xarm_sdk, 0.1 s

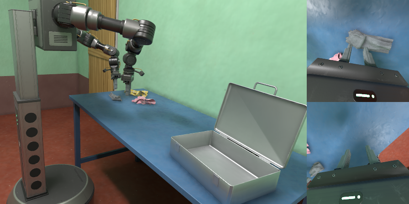R 413 -278 162, 0 0 -100, -65 -76 0, 46. L 529 122 93, -10 -36 -93, 27 89 -38, 34. Base. Camera -301 -1501 541, 57 77 -29, 81 -58 8
right.set_servo_cartesian([413.1, -278.1, 162.3, 179.9, -0.2, -40.7])
right.set_gripper_position(355)
left.set_servo_cartesian([528.8, 121.5, 92.7, -157.9, 0.4, 163.4])
left.set_gripper_position(265)
base.move(0.0, 0.0, 0.0)

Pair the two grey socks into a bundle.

left.set_servo_cartesian([531.1, 131.2, 92.8, -161.4, 0.0, 164.4])
left.set_gripper_position(288)
